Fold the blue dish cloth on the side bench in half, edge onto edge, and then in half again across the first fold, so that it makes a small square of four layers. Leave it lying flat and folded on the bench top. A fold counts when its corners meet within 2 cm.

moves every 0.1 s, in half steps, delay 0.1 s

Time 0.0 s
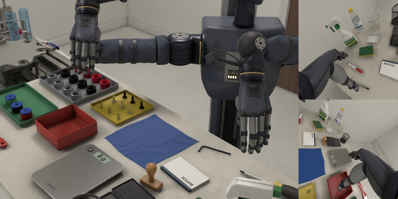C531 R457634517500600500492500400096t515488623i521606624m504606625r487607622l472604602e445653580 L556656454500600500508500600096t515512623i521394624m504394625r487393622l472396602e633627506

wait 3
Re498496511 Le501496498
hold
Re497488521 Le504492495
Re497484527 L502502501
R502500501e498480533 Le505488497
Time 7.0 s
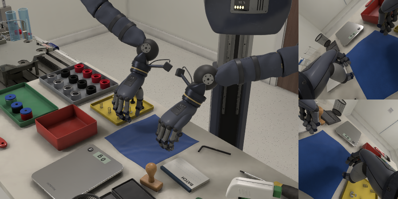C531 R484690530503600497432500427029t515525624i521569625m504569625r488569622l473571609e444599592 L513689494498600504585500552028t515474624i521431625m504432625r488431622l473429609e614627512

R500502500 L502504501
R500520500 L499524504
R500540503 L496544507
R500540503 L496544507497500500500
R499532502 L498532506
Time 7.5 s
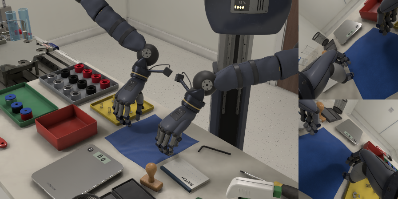C531 R483695531503600497432500427029t515525624i521569626m504569625r488569622l473571609e445601590 L513696495498600504585500552028t515474624i521431625m504432625r488431622l473429609e613629513

R500522500 L499520502500500500500
R500514500 L502512501
L503510500m500499500
Lt500501500
hold
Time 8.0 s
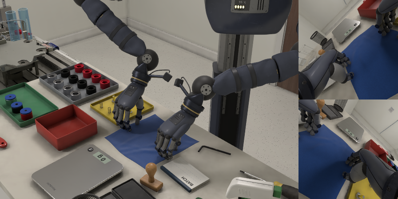C531 R483699531503600497432500427028t515526624i521569625m504568625r488569622l473571609e445604588 L512699495497600503585501552027t515474624i521432625m504432625r488431622l473429609e612631515

Lm500499501
Rt500503500i500495500m500497500r500495500l500496500 Lt500497500i500504500m500503501r500504500l500504500
Rt500504500m500496500l500495500 L501506498t500496500i500505500m500504501r500505500l500505500
R500504500i500494500r500495500l500495500 Li500505500m500504500r500505500l500505500
Rt500505500i500494500m500496501r500495500l500495500 L501506498t500496500i500506500m500505500r500505500l500505500
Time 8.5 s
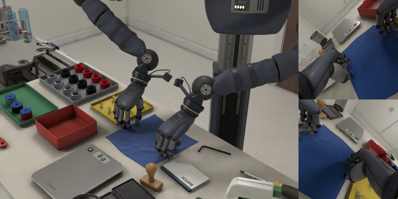C531 R484699531503600497432500426022t515527624i521565626m504565625r488565622l473567609e445604588 L512699495497600503585501552021t515472624i521435626m504435625r488434622l473433609e612631515

Rt500504500i500494500m500496501r500495500l500495500 Lt500496500i500505500m500504500r500505500l500505500
Rt500504500i500494500m500496500r500494500l500495500 Li500506500m500504501r500505500l500505500
Rt500504500i500494500m500495500r500494500l500495500 Lt500496500i500506499m500504500r500505500l500505500
Rt500504500i500494500m500496500r500494500l500495500 Lt500496500i500506499m500504500r500505500l500505500
Rt500505500i500494499m500496500r500494500l500495500 Lt500496500i500505500m500504500r500505500l500505500
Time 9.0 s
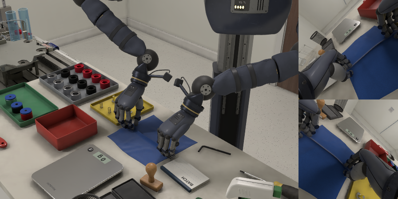C531 R483699530503600497432500426009t515533624i521556626m504558625r488557622l472560609e445604588 L512699495497600503585501552009t515467624i521443625m504442625r488442622l472440609e612631515

Rt500505500i500493499m500496500r500494500l500495500 Lt500496500i500504500m500504500r500505500l500505500
R497504500t500505500i500494499m500496500r500494500l500495500 Lt500496500i500504500m500504500r500505500l500505500
Rt500505500i500495499m500496500r500495500l500495500 Lt500495500i500505499m500504500r500506500l500505500
Rt500506500m500495501l500495500 Lt500495500m500504500r500506500l500505500
Rt500502499m500495500 Lt500494500i500504499m500504500
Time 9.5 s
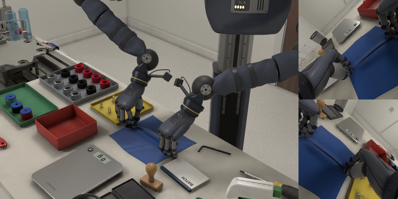C531 R484699530503600497432500426000t515536625i521549625m504553625r487548622l472552609e445604588 L512699496497600503585501552000t515463625i521449625m504448625r487450622l472448609e612631515

Rm500495500 Lt500498499i500504499m500505500
Rt501510497i499497499m500499499 Lt500495499i499500500m500501500l501501500
Rt501519495i499493498m500498498 Lt501487496i499504499m500502499
Rt502526491i499490496m500496497 Lt502479493i499508497m500504498
Rt502525490i499489495 Lt503476490i499511495m500505497
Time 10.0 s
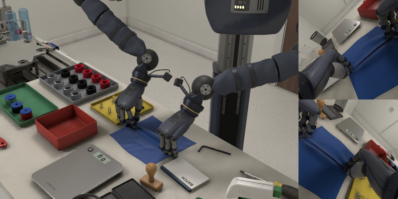C531 R484699530503600497432500426000t515539625i521549625m504551625r487547622l472549609e445604588 L512699496497600503585501552000t515461625i521450626m504450625r487453622l473451609e612631515

R497500503 L503500497t502478491
R497490503t502518492 L505490497m501505497
R496464499499500502500t503516493i497489495 L501464493499500502500t503483493
R494434495497500503500 L494434492498500506500
R485422490496500505500m501496498 L488422487495500509500
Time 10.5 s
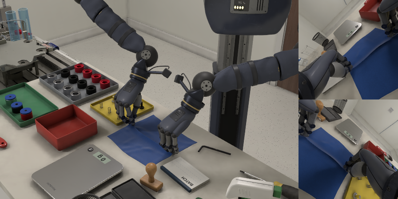C531 R483693530503600496432499426000t513548622i522550625m504549624r487547622l472549609e445602590 L512693494497600502585502552000t514453623i521448626m504452624r487453622l473451609e613629514

R474424485495500506500 L483424480492500512500e505478488
R463438475489500509500 L471438472490500515500
R455452463485500514500t504511496i499491496m500497498r500503500l500503500 L458450466490500518500t503488495i498511496m500503499r500496500l500496500
R449468455481500518500 L446468458489502522500
R444482451477500520500 L440484453486502522500
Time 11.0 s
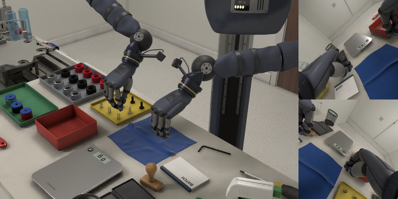C531 R473676523493599487433486427000t513548622i521551626m504549625r487549622l472551609e444593599 L503675487483598494584518551000t514453623i521447626m504452625r488451622l473449609e613623511

R450490456478500518500t504511495 L448492457487500521500t502491497i499510496m500502499
R459494464483500517500t504511495m501496498 L457494467490500518500t502492497m500501499
R474496478488500511500 L473498479494500510500t502492497
R491498492t504512495i499489496
Rt504513495 L501500498499498502500t503490496i499511496m501502499
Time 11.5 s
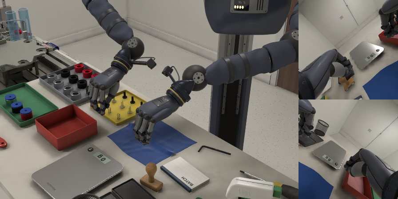C531 R461673513480594472436466431000t513548622i521552626m504550625r487550622l472552609e444594597 L491674477469594486581534548000t514453623i521447626m504451625r487449622l473447609e603624515

Rt504512495i499488495
Rt504510496i499489496
R500500500t503509496i500490496m501497498 Lt502490496
Rm501496498
Ri499490496 L500500500
Rt503512495i498490496
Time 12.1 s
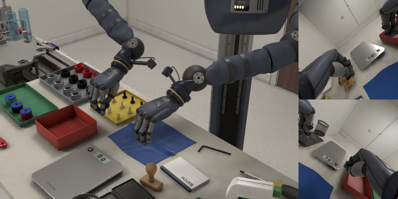C531 R462673513480594472436466431000t514548622i522551626m504550625r487550622l472552609e444594597 L491674477469594485580534549000t514453623i521447626m505451625r487449622l473447609e603624515

Ri498489496
hold
Rt503510496i498490496
Rt503507497i498492496m500497498
hold
Rt503510496i498490496m500496498
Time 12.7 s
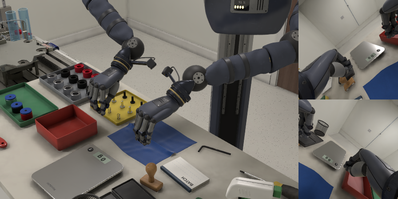C531 R462673513480594472436466431000t514548622i522552626m504550625r487550622l472552609e444594597 L491674477469594485580534549000t514453623i521447626m505451625r487449622l473447609e603624515

Rt503514494i498488495m501495498
hold
Rt503511495i498489496
Rm500495498
Rt503510496
Rt503508497i499490496m500496498
Rt503506498i500491497m501497499
Ri500492497
hold
Rt502504498i499493497m500498498
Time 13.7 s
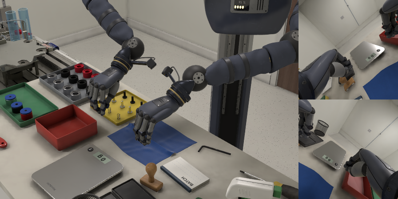C531 R462673513480594472436466431000t513548623i522552626m504550626r487550622l472552609e444594597 L491673477469594485580534549000t514453623i521447626m505451625r487449622l473447609e603624515

Rt502505498i499493497
Rt503508497i499491497m500497498
Rt503513495i498489496m501496498
Rt503511496
Rt503506498i498492497m501497499
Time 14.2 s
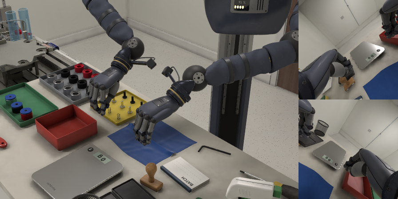C531 R462673513480594472436466431000t513549622i521552626m504550625r487550622l472552609e444594597 L491674477469594485580534549000t514453623i521447626m505451625r487449622l473447609e603624515

Rt503505498
Ri499492497
Rt502505498i499492497m500497498
hold
Rt503507497
Rt503508497i499491496
Rm501497498
Rt503509496i498490496m501496498
Rt503511495i498489496
Rt503512495
Rt503511495
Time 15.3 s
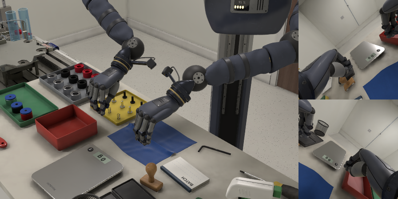C531 R462673513480594472436466431000t514549622i522552626m504550625r487550622l472552609e444594597 L491674477469594485580534549000t514453623i521447626m505451625r487449622l473447609e603624515

Rt503509496i498490496
Rt503508497
Rt503509497
Rt503510496
Rt503509496i499490496
Rt503508497i499490496m500496498
hold
Rt503509496i499490496
hold
Rt503508497
Rt503509496
Ri498490496
hold
Rt503510496
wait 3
Rt503509496
R505502504501500498500t503508497i499491497m501497498r500501500l500501500 L505502504501500498500t502491496i499510496r500499500
R515510513507500495500t503499499i499499498m500503499r500506500l499506500 L517510515505500494500t502500499i500502498m499495500r500494500l499494500
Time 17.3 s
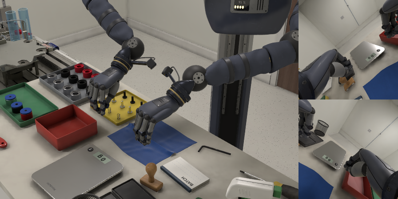C531 R462673513480594472436466431000t513549622i521552626m503550625r487550622l472552609e444594597 L492674478469594486580534549000t514453623i521447626m505451625r487449622l473447609e603624515

R528518522511500491500t502484502i500510500m500510501r500510500l500511500 L530518524508500488500t501514501i500491499m499486500r500486500l499491500
R542526534515500486500t502477502i500515500m500514500r500514500l500514500 L542526534510500482500t501521502i500486500m500481501r500483500l499485500
R551532542517500483500t501478503i500515500m500511500r500509499l500511500 L547530541513500479500t501520502i500486500m500485501r500488500l500488500
R554534542519500482500i500509500m500510500r500509500l501509500 L548532542513500477500t500512501r500494500l500491500
R552536538520500483500 L549534541513500477500l501496500
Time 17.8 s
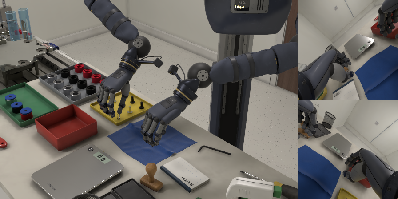C531 R472680522491598484433482428022t515528624i521567626m504564625r487564621l472568609e444595597 L502680486483598494584518551024t515472624i521433626m504433625r487432622l472432609e609625513

R548538537516500485500t500498500r500504500 L548538537512500481500m500499500
R542536534512500489500 L543538533509500487500e525518498
R530530526509500492500 L533530526508500491500e520518502
R521522516505500494500 L520520517505500494500
R510510506503500497500 L508510509
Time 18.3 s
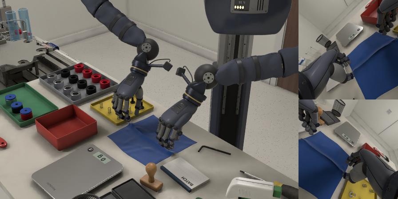C531 R484690531502600496432499427029t515525624i521569626m503569626r487569621l473571609e444599593 L513689496496600503585502552029t515475625i521431626m504431625r487431622l472429609e615628512

hold
hold
hold
R497516497t500497500i500503500m501503500r500504500l500503500 L497514495t500503500i500497500m500496500r500496500l500496500
R491534495 L494532489
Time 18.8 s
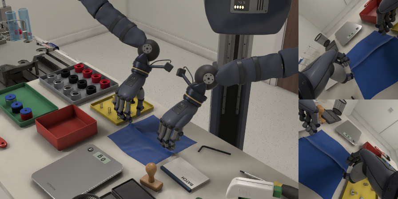C531 R484691531503600497432500427029t515525624i521569626m504569626r487569621l473571609e444600592 L514691496497600503585501552029t515475625i521431626m504431625r487431622l472429609e616628512

R491536495t500497500r500503500 L494536492m500497500
R494530498e500508482 L497530495
R499522502 L498522499
R502512501 L502514501
R503508503 L502506501
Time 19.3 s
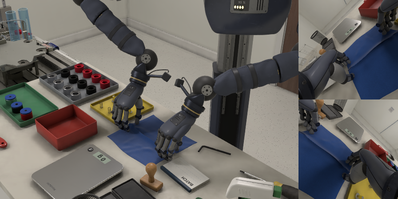C531 R483699530503600497432500427035t515522624i521572626m504571625r487573621l473574609e445603588 L513699494497600503585501552035t515478625i521428626m504428625r487427622l472425609e613631515

Rm499501500
L500506500
Lt500501500
Rt501503501i500495500m500497501r500496500l500496500 Lt500495500i500505500m500504500r500505500l500503500
R499506502t501504501i500494500m500496501r500495500 Lt500494500i500506500m500505500r500506500l500504500
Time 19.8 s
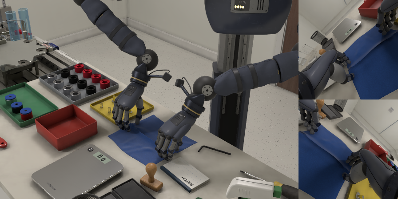C531 R483699531503600497432500426034t514522624i521572626m504572625r487573621l473574609e445603588 L513699495497600503585501552035t515478624i521428626m504428625r487427622l472425609e613631515

R499504502t501504500i500494499l500495500 L502506501i500506500m500505500r500506500l500504500
Rt501506500i500494500m500495500r500495500l500495500 Lt500495500i500506500m500505500r500506500l500505500
Rt500506500i500494500m500495500r500495500l500495500 Lt501495500i500506500m500505500r500506500l500505500
Rt500505500m500495500r500495500l500495500 Li500506500m500505500r500506500l500505500
Rt500505500i500494500m500495501r500495500l500494500 Lt501495500i500506500m500505500r500506500l500506500
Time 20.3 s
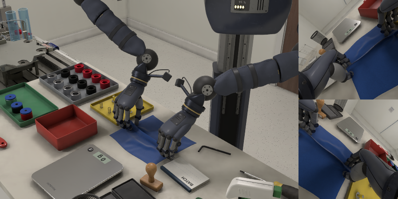C531 R483699531503600497432500426020t515528625i521562626m504564625r487564621l472566609e445603588 L513699495497600503585501552018t515471625i521438626m504436625r487437622l472433610e613631515

Rt500506500i500494500m500495500r500495500l500494500 Lt500495500i500506500m500505500r500506500l500506500
Rt500506500i500494500m500495500r500495500l500494500 Lt500495500i500507500m500505500r500506500l500506500
Rt500506500i500494500m500495500r500495500l500494500 Lt500495499i500507499m500505500r500506499l500506500
Rt500506499i500494499m500495500r500495500l500494500 Lt500495500i500507499m500505500r500506499l501506500
Rt500506499i500493499m500495500r500495500l500494500 Lt500495500i500507499m500505500r500506500l501506500
